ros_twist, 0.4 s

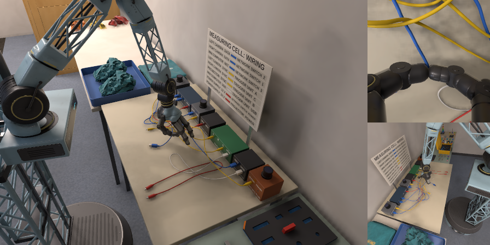R 594 136 47, 9 -11 -99, 81 -58 14, 0, tips 0 -12 159, 30 95 176, 0 8 161, -30 95 177. Base. Camera 413 -843 909, 19 76 -62, 97 -23 1

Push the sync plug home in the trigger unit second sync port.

twist: {linear: {x: 0.017, y: -0.018, z: -0.036}, angular: {x: 0.02, y: -0.08, z: 0.08}}
gripper: {position: 0.001}
thumb: {thumb_x: 0.000, thumb_y: 0.000, thumb_z: 0.000}
index: {index_x: 0.000, index_y: 0.000, index_z: 0.000}
middle: {middle_x: 0.000, middle_y: 0.000, middle_z: 0.000}
ring: {ring_x: 0.000, ring_y: 0.000, ring_z: 0.000}
cmd_vel: {linear: {x: 0.000, y: 0.000}, angular: {z: 0.000}}
